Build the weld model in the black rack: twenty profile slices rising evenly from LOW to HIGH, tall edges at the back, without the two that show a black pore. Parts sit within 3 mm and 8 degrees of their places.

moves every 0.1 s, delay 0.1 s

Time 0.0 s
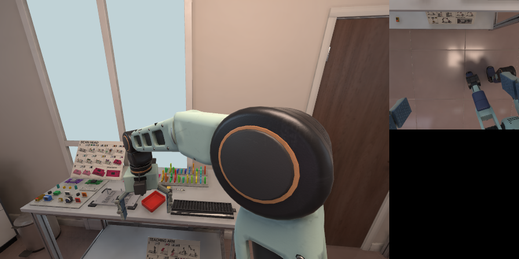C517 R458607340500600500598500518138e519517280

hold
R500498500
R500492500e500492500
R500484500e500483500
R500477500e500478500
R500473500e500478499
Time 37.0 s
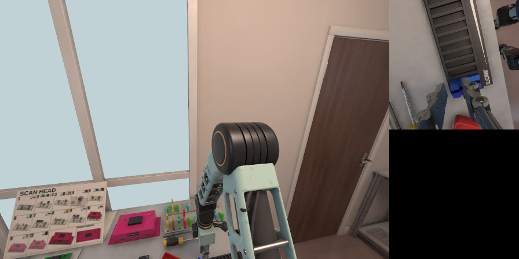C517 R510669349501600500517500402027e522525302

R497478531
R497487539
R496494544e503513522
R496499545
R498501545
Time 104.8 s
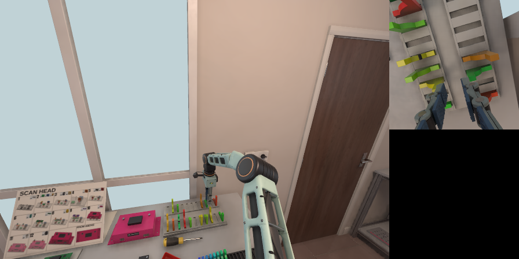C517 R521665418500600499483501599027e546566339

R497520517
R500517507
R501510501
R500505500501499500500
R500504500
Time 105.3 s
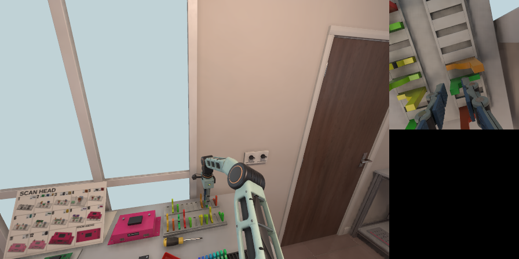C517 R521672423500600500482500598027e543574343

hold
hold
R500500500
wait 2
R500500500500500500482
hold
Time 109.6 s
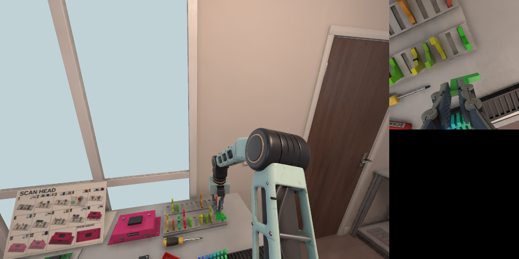C517 R531651383500600500600500496013e541531311

R504500484499519500500
R504500485499519500500
R505500485500519500500
R505499484500519500500
R505499484500519500500
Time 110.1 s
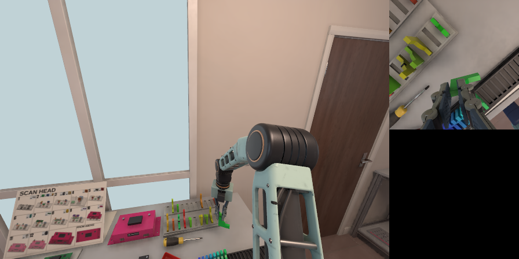C517 R533651375500600500592500460013e539527305

R504500485499518500500
R504501485499518500500
R504501485500519500500
R505501484500519500500
R505502484500519500500
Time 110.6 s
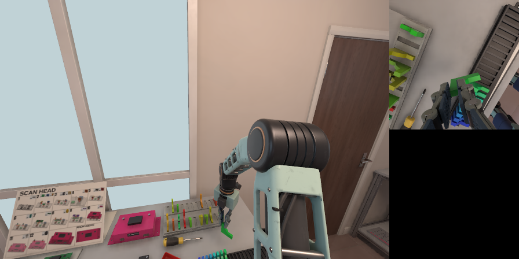C517 R535652366500600500572500430013e536524299

R505503485500519499500
R504504485499518500500
R504505486499518500500
R504507486500519500500
R503510486500519500500
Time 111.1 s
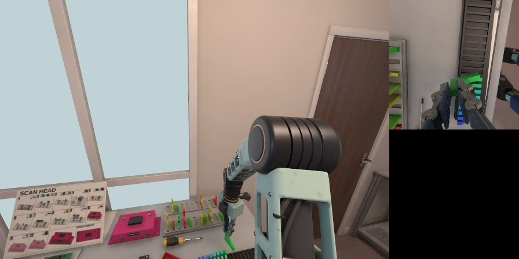C517 R538654359500600500543500410013e535522296

R503515487500518500500
R504521491500514500500
R503526495500510500500
R501524499
R500518500500501499500
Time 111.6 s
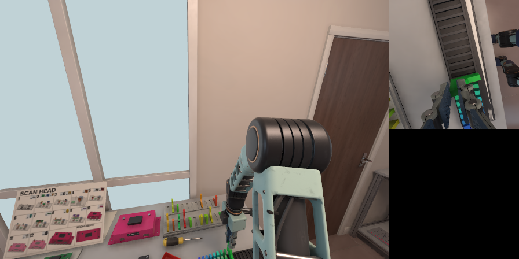C517 R539665354500600500517500402013e535525302

R500511500e504505508
R500506500
R501504500
R500503499
hold
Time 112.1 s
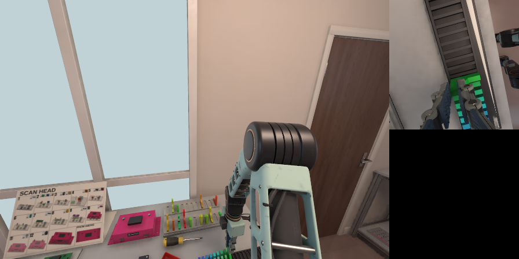C517 R539670354500600500517500402013e536527304

hold
hold
R500500501
R499501501
R499502501
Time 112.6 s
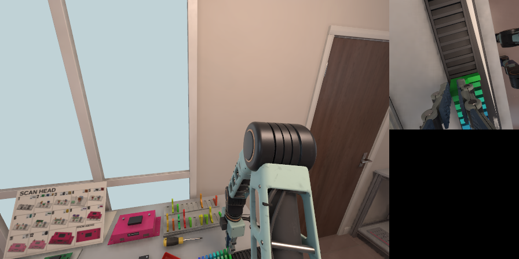C517 R539670354501600500517500402013e536527305

R499502500
R500502500
R500502500
R500502500
R500502500
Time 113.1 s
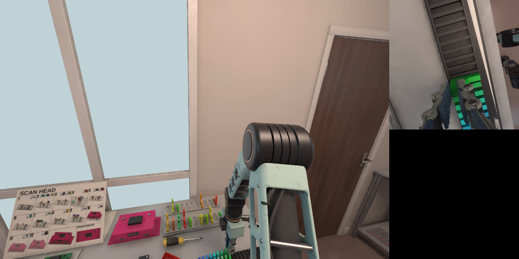C517 R539671354501600500517500402013e536527306

R500503500
R500503500500500501500
R500502500
R500502500
R500503500
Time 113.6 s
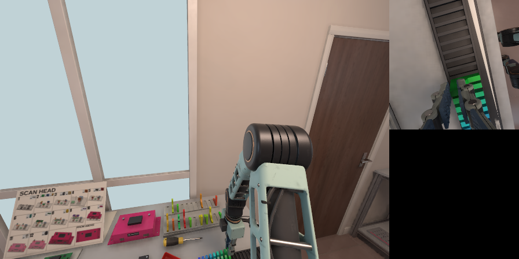C517 R539672354500600500517500402013e537528307

hold
R500501500
R500500500
hold
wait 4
R500500500500500500514
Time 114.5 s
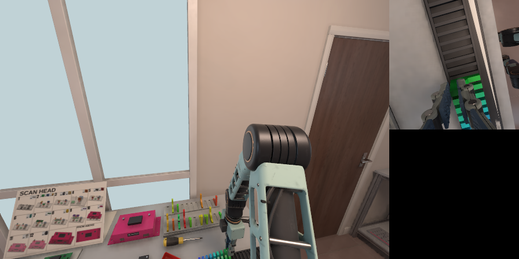C517 R539673354500600500517500402013e537528307

hold
hold
hold
hold
hold
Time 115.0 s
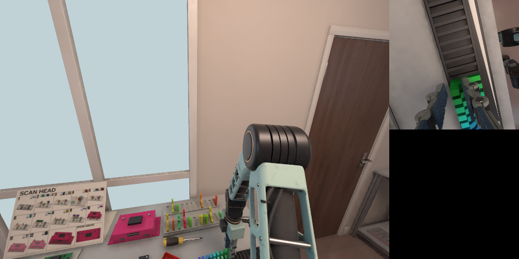C517 R539673354500600500517500402027e537528307

R500495500
R500489500
R500481501
R500476505
R500479519
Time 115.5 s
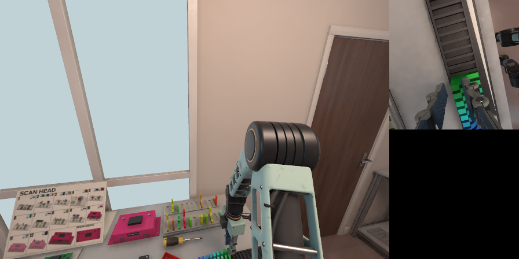C517 R539665355500600500517500402027e536525302

R500486534
R501494544
R501499548
R501500549
R501501548
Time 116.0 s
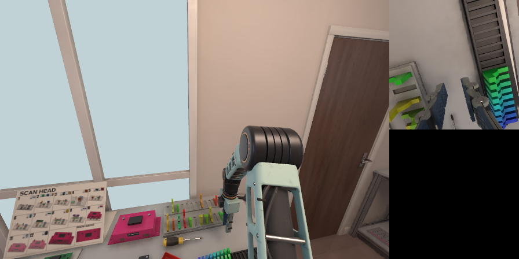C517 R540661378500600499517499402027e536532313

R501502547
R500505545
R500514535
R500521522e504520519
R500520510
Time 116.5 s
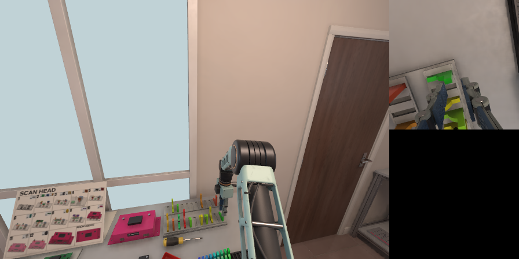C517 R540667398500600498517499402027e537546327

R501515503
R501510499
R500506499
R500503500
R500502500
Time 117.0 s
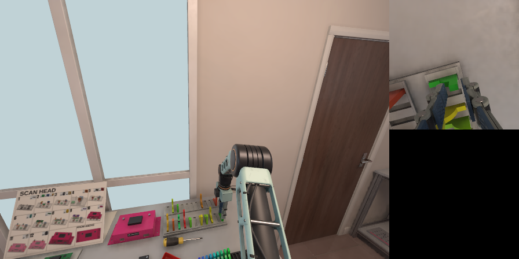C517 R540672399500600500517500402027e538548330

hold
hold
hold
R500500500500500500482
hold
hold
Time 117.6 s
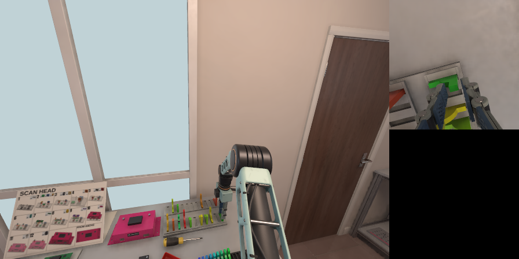C517 R540673399500600500517500402014e538548330

hold
hold
R500500500500500500495
hold
hold
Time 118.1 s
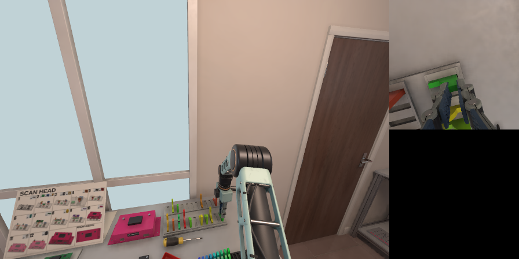C517 R540673399500600500517500402013e538548330

R500495500
R500489500500499500500
R499482499500496500500
R500478499500491500500
R500478497500486500500
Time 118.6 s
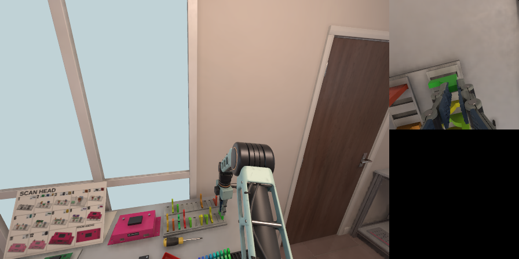C517 R540666398500600500524500403013e538545327

R500482495500483500500
R500485492500482500500
R501488491500481500500
R500490492499481500500
R501492492499481500500
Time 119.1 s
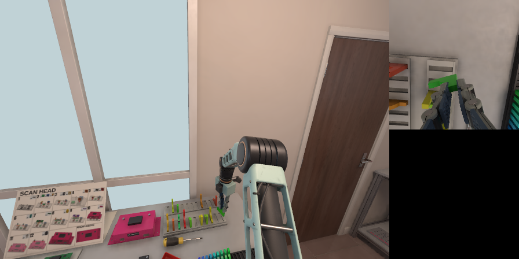C517 R540658394500600500556500417013e540539321

R501494491500481500500
R502495490500481500500
R502496490500482500500
R502497491499481500500
R501497491499481500500
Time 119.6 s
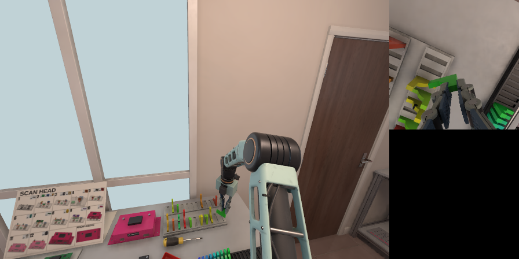C517 R541655390500600500579500439013e542536317

R500497490500481500500e508496491
R500498490500482500500
R501498490500481500500
R500498491500481500500
R500499490499482500500
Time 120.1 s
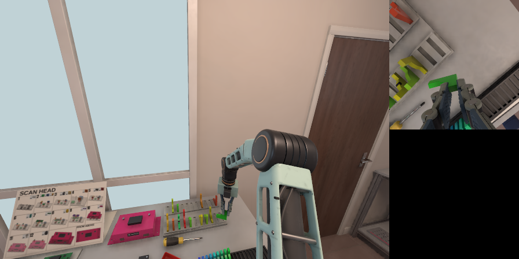C517 R542653384500600500597500475013e546533312

R501499490499482500500
R501500490500481501500
R501500490500481501500
R501500490500481500500
R501501491500481500500
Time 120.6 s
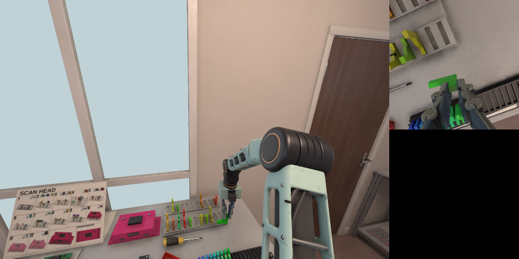C517 R542653378500600500599500511013e549531308

R501501490500481500500
R501500490500482500500
R500499490500482500500
R501499490500481500500
R501500490499481500500
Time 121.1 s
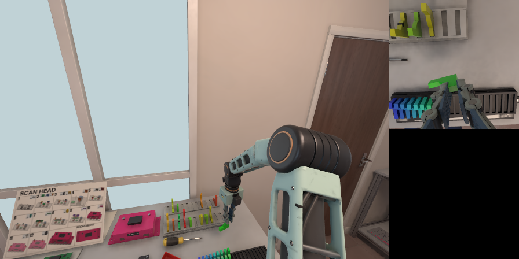C517 R543653372500600501589500546013e551529304

R501500490499481500500
R500500490500481500500e507498493
R501500490500481500500
R502500489500481500500
R501499490500482500500
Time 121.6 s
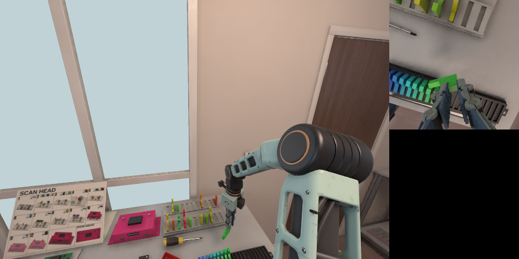C517 R544653367500600500566500575013e553528300

R500499490500482500500
R501499490500481500500
R501500489499481500500
R500500490499481500500
R501500490500481500500
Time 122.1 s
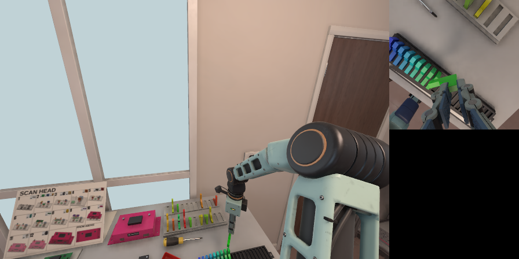C517 R544653361500600500536500593013e555526296

R501500491500482500500
R501501490500482500500
R501502490500481500500
R501504490500481500500
R501507491500481500500e510503498
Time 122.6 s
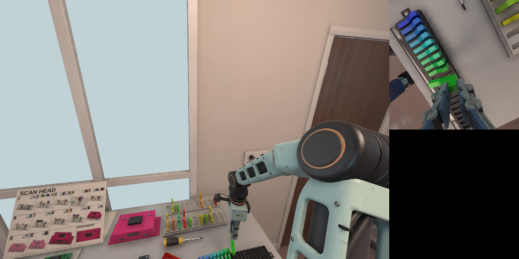C517 R545654356500600501500499600013e557525292

R501512493499483501500
R501522496500489501500
R500530499500496500500
R499526500
R499518500
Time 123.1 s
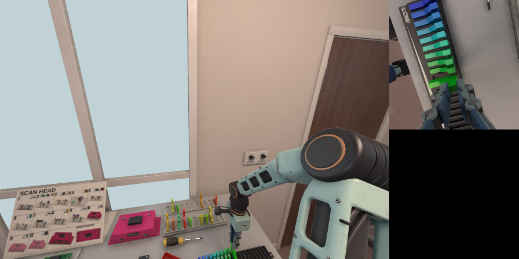C517 R545666354500600500483500599013e563531298

R499510500
R500505500
R500503500
R500502500
hold
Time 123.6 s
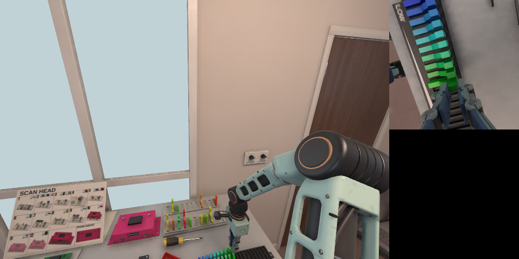C517 R545669354500600500483500599013e563532301

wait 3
R501502500
R501503500
R501502500
R500502499
R500503500
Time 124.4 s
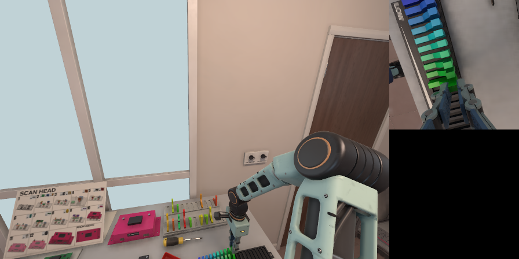C517 R545670354500600500483500599013e563533301

R500503500
R500502500
R500502500
R500502500
R500502500
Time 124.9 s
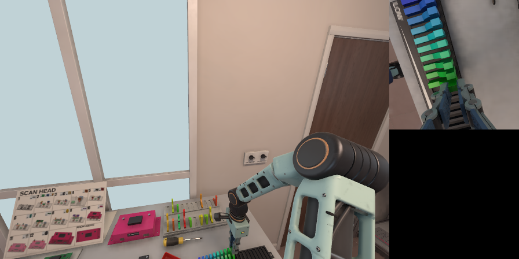C517 R545672354500600500483500599013e563533302

R500502500
R500502500
R500502501
hold
R500500500
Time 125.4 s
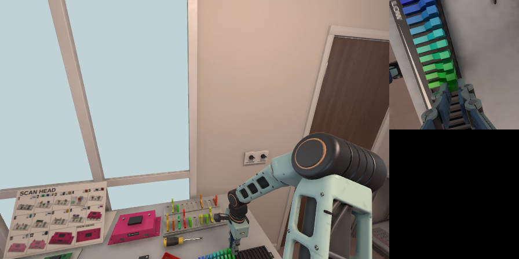C517 R545673354500600500483500599013e563534303

hold
hold
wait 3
R500500500500500500515
R500500500500500500514
hold
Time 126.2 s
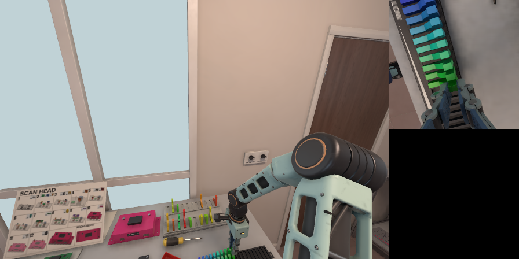C517 R545672354500600500483500599016e563534303

hold
hold
hold
R500495500
R500489501
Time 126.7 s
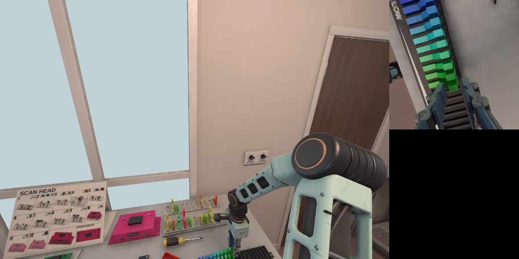C517 R545672354500600500483500599027e563534303

R499482501
R496477503
R487476511
R477479519
R470487526
